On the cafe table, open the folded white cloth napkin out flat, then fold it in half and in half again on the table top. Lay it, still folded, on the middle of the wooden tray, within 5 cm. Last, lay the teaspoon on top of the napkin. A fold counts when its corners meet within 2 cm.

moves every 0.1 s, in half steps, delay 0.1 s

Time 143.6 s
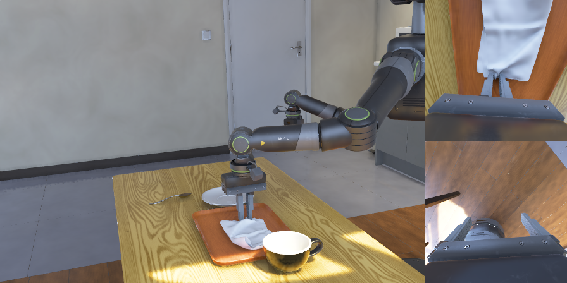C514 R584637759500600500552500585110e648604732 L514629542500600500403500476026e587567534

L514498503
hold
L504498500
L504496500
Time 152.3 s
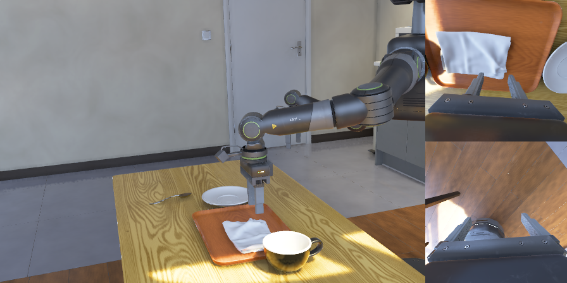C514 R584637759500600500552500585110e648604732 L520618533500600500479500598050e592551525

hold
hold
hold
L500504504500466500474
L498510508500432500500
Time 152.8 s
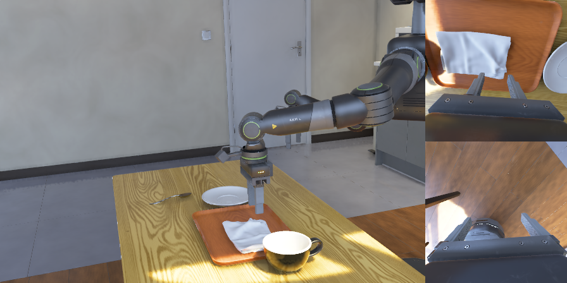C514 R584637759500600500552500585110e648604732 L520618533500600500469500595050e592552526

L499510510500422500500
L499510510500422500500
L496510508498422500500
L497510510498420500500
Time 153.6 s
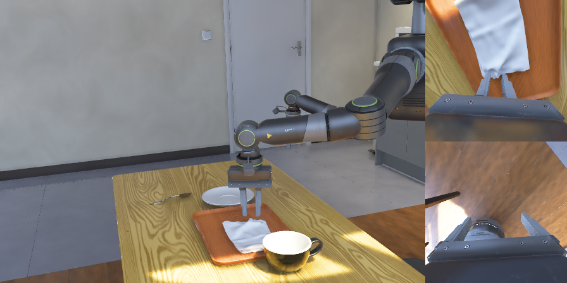C514 R584637759500600500552500585110e648604732 L517624537501600500400501504024e590561529

L500506506500454500500
hold
L502496500498498502500
hold
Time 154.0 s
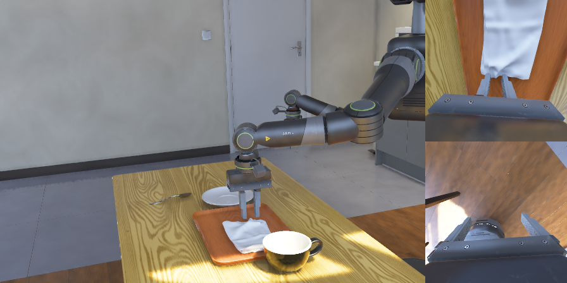C514 R584637759500600500552500585110e648604732 L516625538500600500401500483024e589562530

hold
L506504502
L506512504502500500500
L504512502
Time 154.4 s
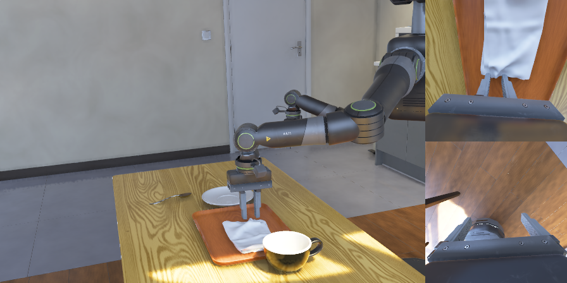C514 R584637759500600500552500585110e648604732 L517626538500600500401500483024e589562530

L504508502
L504504502
hold
hold
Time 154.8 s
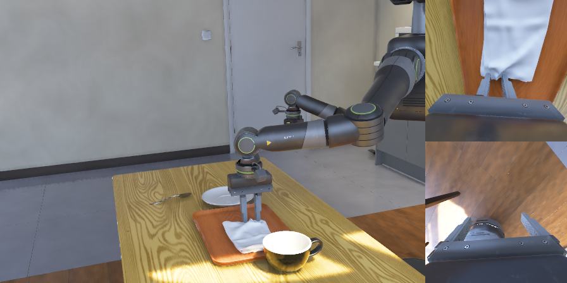C514 R584637759500600500552500585110e648604732 L517629538500600500401500483024e590564530

L502498500500500500490
L502498500500500500490
L504496502500500500490
L504496502
hold
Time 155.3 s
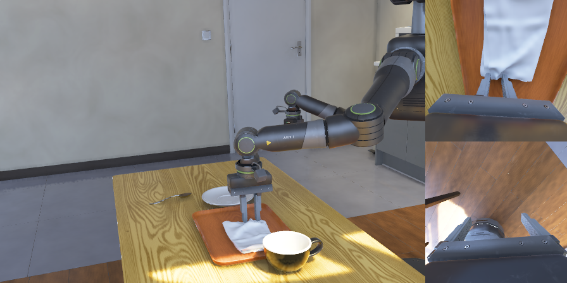C514 R584637759500600500552500585110e648604732 L517628538501600500401501483018e590564531

L502498500500500500491
L502498500500500500493
hold
L504498500500500500495
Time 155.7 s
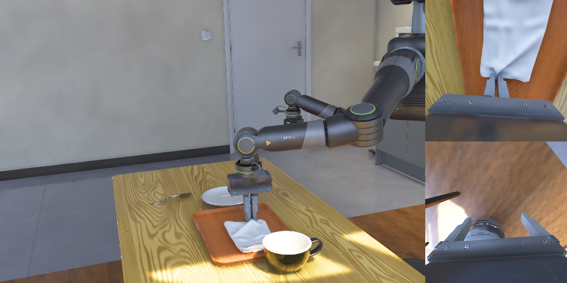C514 R584637759500600500552500585110e648604732 L517629538501600500401501483005e589564531

hold
L504496502
L506494502
L512492501500502502500
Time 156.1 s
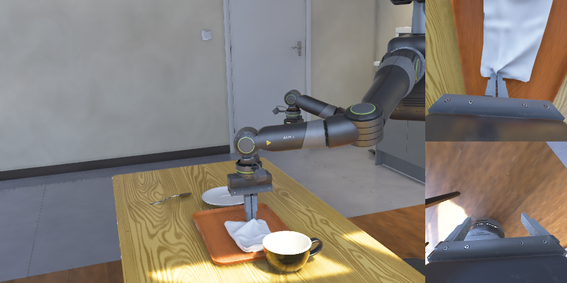C514 R584637759500600500552500585110e648604732 L517628538501600500401501483002e589564531

L518494501500504502500
L522496501500506500500
L516498501500506500500
hold
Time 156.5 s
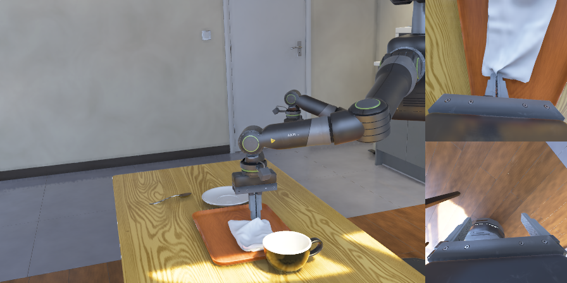C514 R584637759500600500552500585110e648604732 L521628539500600500401500487002e592561528

hold
hold
L504502500500498498500
L504506500500498498512
hold
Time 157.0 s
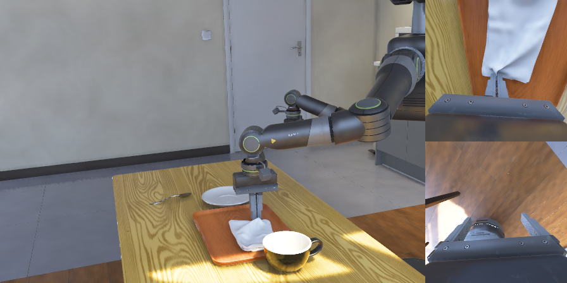C514 R584637759500600500552500585110e648604732 L521628539501600500401501486002e592561528

hold
hold
hold
hold
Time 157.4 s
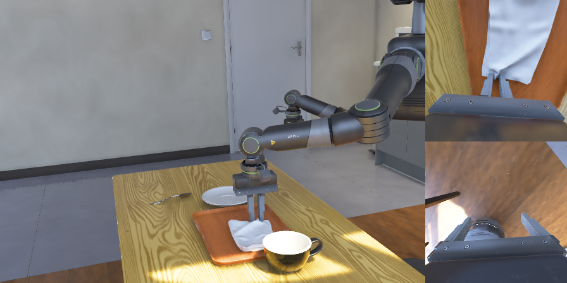C514 R584637759500600500552500585110e648604732 L521629539502600500401502486014e592562528

L504500500500500500512
L506500500
L508500500500500500506
L512500501
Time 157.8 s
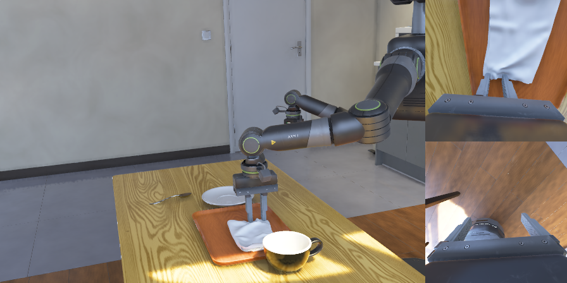C514 R584637759500600500552500585110e648604732 L521629539502600500401502486031e592562528

L516500501
L516500503
L516500501
L512500501
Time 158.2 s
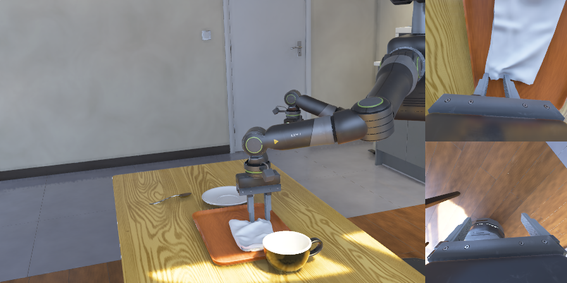C514 R584637759500600500552500585110e648604732 L523629539501600500401501486032e594559526

hold
L500500508
L497500516
L493500522
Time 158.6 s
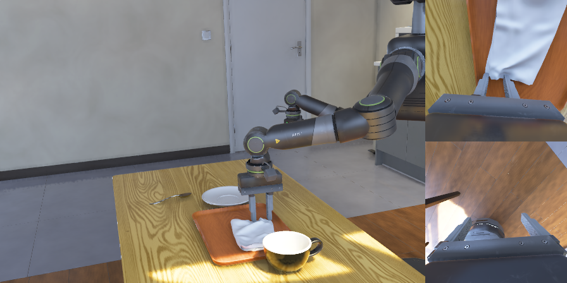C514 R584637759500600500552500585110e648604732 L524629540501600500401501486032e594560526

L491500525
L495500518
L501496510
L502484504
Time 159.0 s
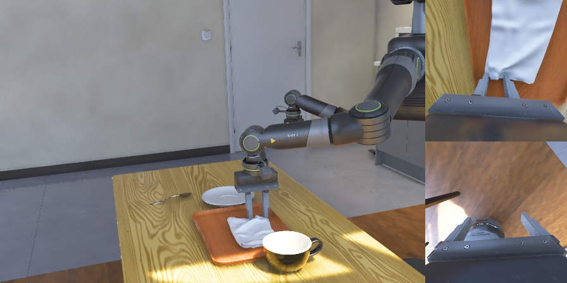C514 R584637759500600500552500585110e648604732 L522629544501600500401501486032e592563528

L504468500
L507456488
L509456479
L507470486
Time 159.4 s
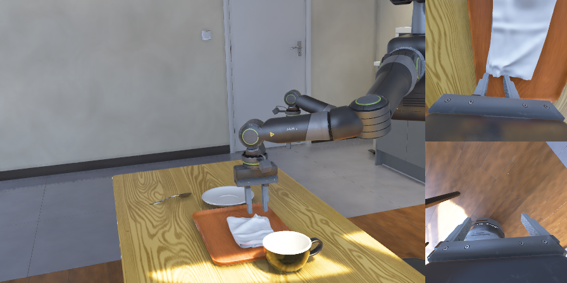C514 R584637759500600500552500585110e648604732 L522622542502600500401502486032e593554526

hold
L502498500
hold
L502500500498500500488
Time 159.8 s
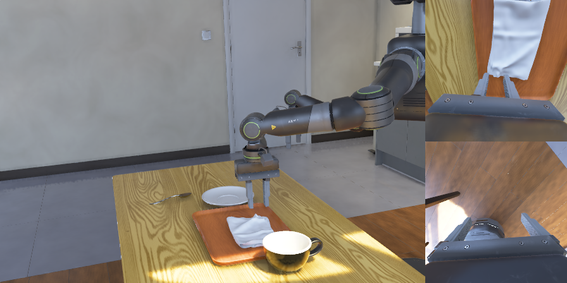C514 R584637759500600500552500585110e648604732 L522620541502600500401502486032e593553525

L490510503
L478524505
L480530507
L488528507
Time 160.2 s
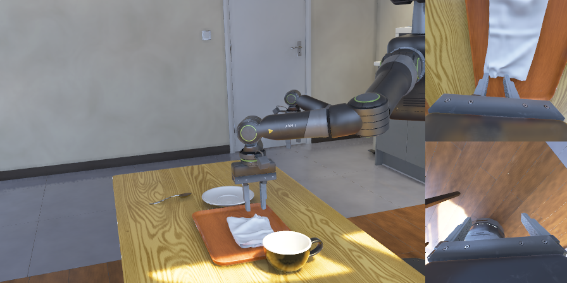C514 R584637759500600500552500585110e648604732 L520623542502600500401502486028e590559528

L496522504
L502518502500500502510
L504508500
hold
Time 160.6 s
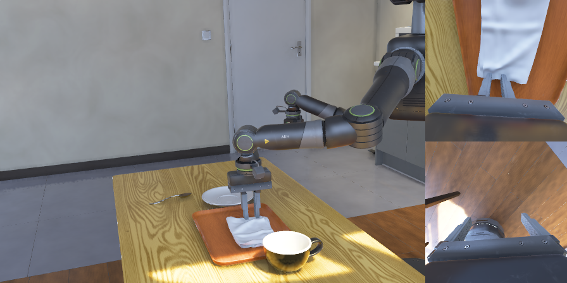C514 R584637759500600500552500585110e648604732 L518629543501600500401501486020e589566531

hold
L502500500500500500510
L504500500
L508500502
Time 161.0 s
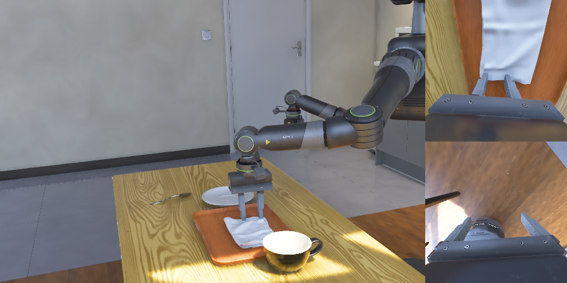C514 R584637759500600500552500585110e648604732 L518629542501600500401501486039e589566531

L512500501
L514500501
L514500501
L510498501
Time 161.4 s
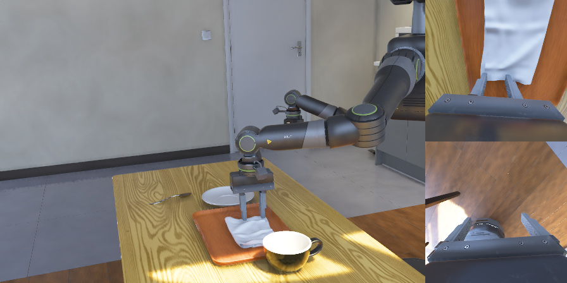C514 R584637759500600500552500585110e648604732 L519629543501600500401501486040e591565530

L506482500
L502462500500500500495
L488448499
L478444497
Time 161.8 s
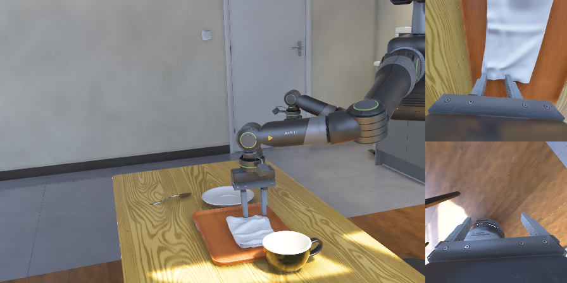C514 R584637759500600500552500585110e648604732 L520625543501600500401501486040e591561528

L484464499
hold
hold
hold
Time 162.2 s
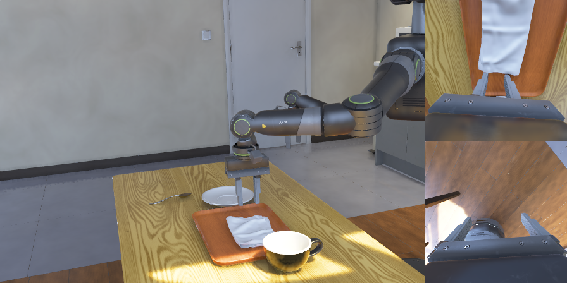C514 R584637759500600500552500585110e648604732 L516618542501600500401501486035e588558530

hold
hold
L468478530494524508500
L433462562489546519500
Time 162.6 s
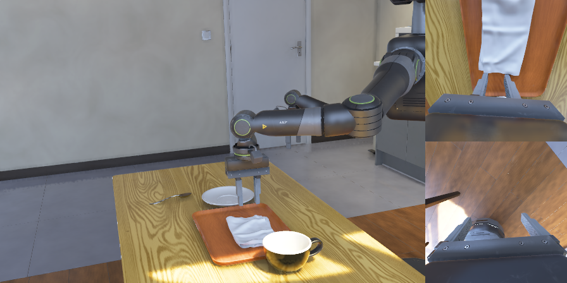C514 R584637759500600500552500585110e648605732 L515618543501600499401500489035e588558530

L420464577485554521500
L420474579483554519500
L420484579481554519500
L420494577479552519500
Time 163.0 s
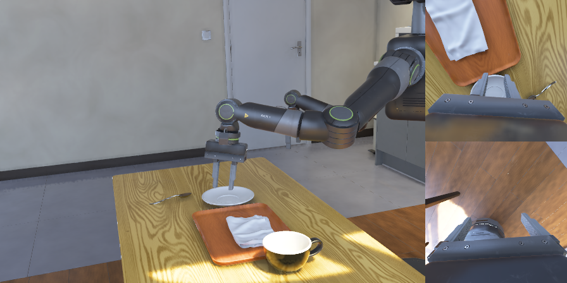C514 R584637759500600500552500585110e648604732 L494611562481598490408486536035e574570547

L420502577477552517500
L418506577475552515500
L416512575471550516500
L416520573469548516500
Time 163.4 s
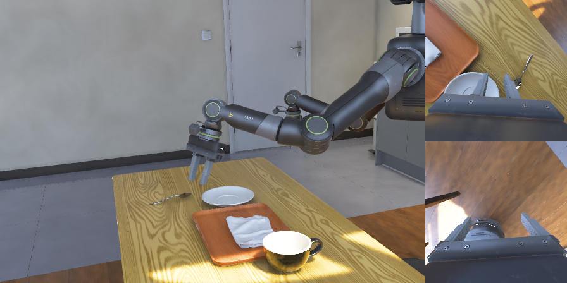C514 R584637759500600500552500585110e648605732 L475612579465592482431487571035e564578569

L418530571467548514500
L425532562467544512500
L456518539478528507500
hold
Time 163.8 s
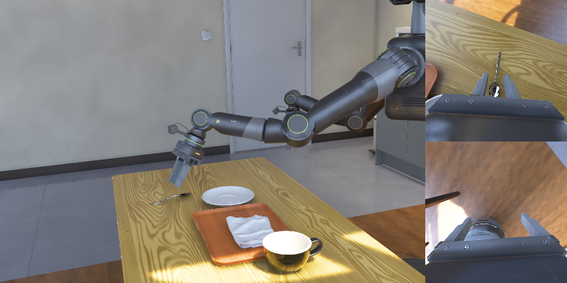C514 R584638759500600500552500585110e648605732 L460618592452585476456501590035e558577589

L504500496
hold
L504502498
L502518492502504502500
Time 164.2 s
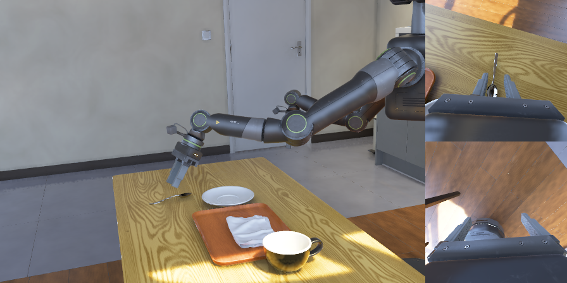C514 R584637759500600500552500585110e648605732 L460619591452584476456501590035e558578589

L499534486502510502500
L499538486
L500532492500504502500
L502522498
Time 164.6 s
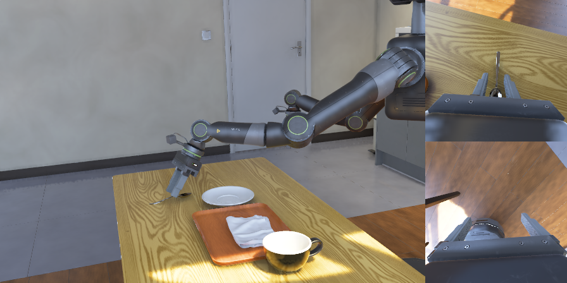C514 R584637759500600500552500585110e648605732 L458627589450584479461499592035e559579588

L504512500
hold
hold
L504498500500500500465
hold
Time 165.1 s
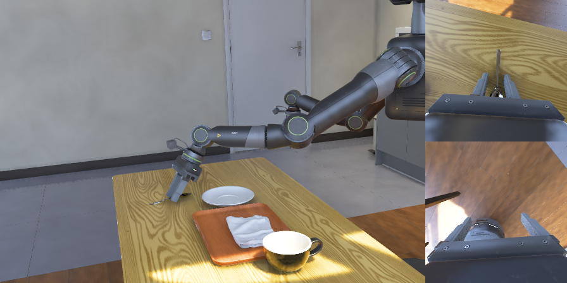C514 R584637759500600500552500585110e648605732 L458629589449584479461499592035e559579588

hold
hold
hold
hold
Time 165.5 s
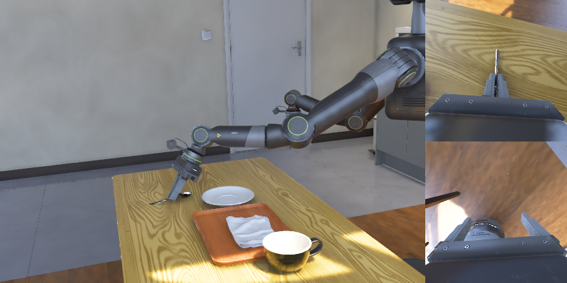C514 R584637759500600500552500585110e648605732 L458629588449584479461500592005e559579588

L504488502
L506472500
L512452495500498500500
L522432491500494500500
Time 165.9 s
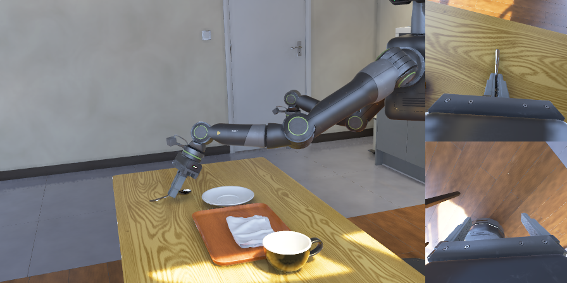C514 R584637759500600500552500585110e648605732 L459624588450584479461500592004e560579586

L522442491500492500500
L512470493
hold
hold
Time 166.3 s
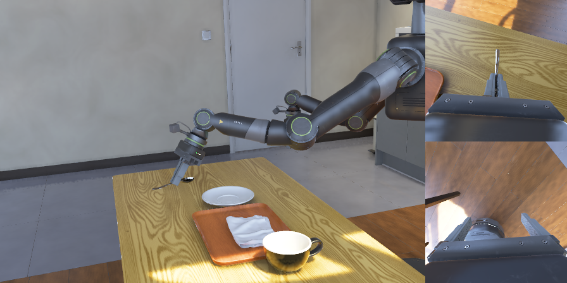C514 R584637759500600500552500585110e648605732 L462616587450584477458500591004e560579583

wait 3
L504496502
hold
hold
L504496500
hold
L506494496500498500500
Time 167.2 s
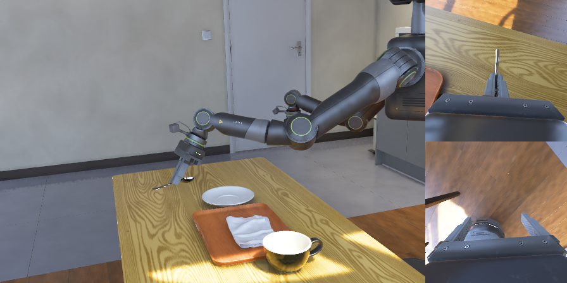C514 R584637759500600500552500585110e648605732 L462616587450584477458500591004e560579583

L527484474500486500500
L549474449500470500500
L564476430500460500500
L574484422500456500500
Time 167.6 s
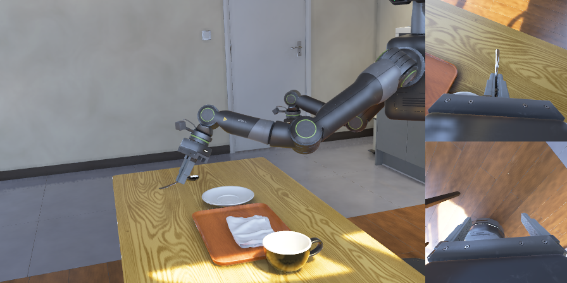C514 R584637759500600500552500585110e648605732 L471613577456584468441499581004e564581574

L577494417500454498500
L577500414500450498500
L577506414500448500500
L579510415500450500500
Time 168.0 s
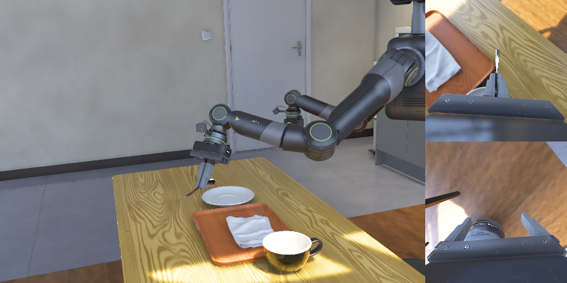C514 R584637759500600500552500585110e648605732 L487613559470584454416499554004e571581559

L579512413498450500500
L577514415500450500500
L571516418500452498500
L566518422500454498500
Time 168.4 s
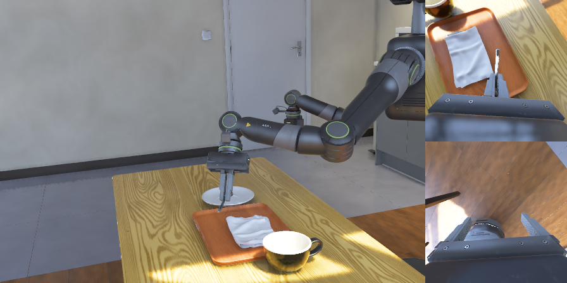C514 R584637759500600500552500585110e648605732 L504617540490584446402500519004e579578547

L558520429500458500500
L549522437500464500500
L537522452500472500500
L526520466500480500500
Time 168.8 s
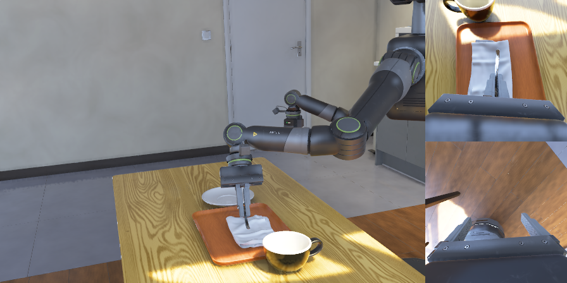C514 R584637759500600500552500585110e648605732 L514622526505584446400500491004e583575540

L517518481
L510516493
L506510498
L504506500
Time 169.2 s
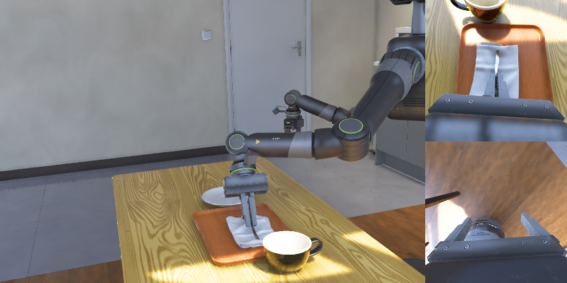C514 R584637759500600500552500585110e648604732 L516626523508584446401500487004e584576540

hold
hold
hold
L502496500500498500518
hold
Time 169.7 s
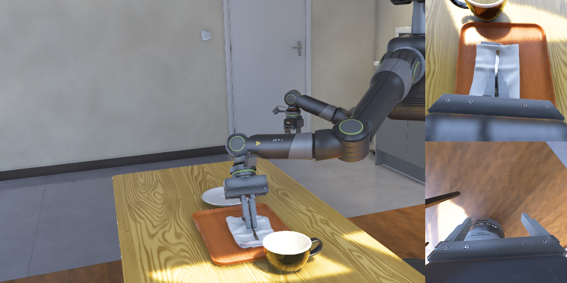C514 R584637759500600500552500585110e648604732 L516627523508584446401500487004e584576540

hold
hold
hold
hold
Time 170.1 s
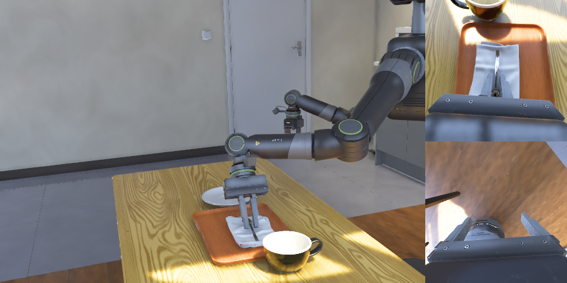C514 R584637759500600500552500585110e648605732 L516627523508584446401501486022e584576541

L502486502
L502466502502500502500
L505456514508500504528
L508462534518500503500
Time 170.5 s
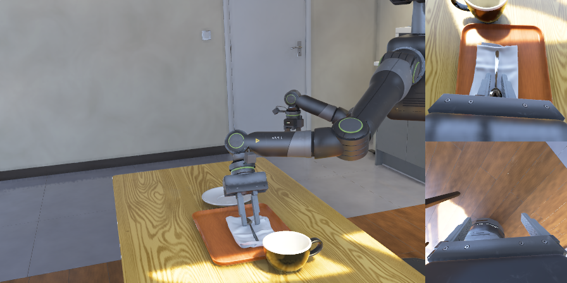C514 R584637759500600500552500585110e648605732 L516624523508584447401500486022e584574539

L511478551524500503540
L511498561526498505540
L509512558526498505532
L506520544526500503500
